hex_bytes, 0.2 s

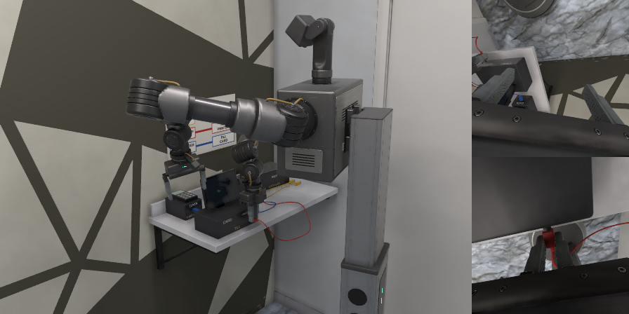R 53 736 1703, -1 100 2, 70 -1 72, 16. L -178 518 1445, 7 97 23, -91 16 -38, 110. Base. Camera 784, -1 27 96, 100 3 0

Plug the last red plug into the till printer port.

8037F9801800800800EFA800800800800800800000800800800
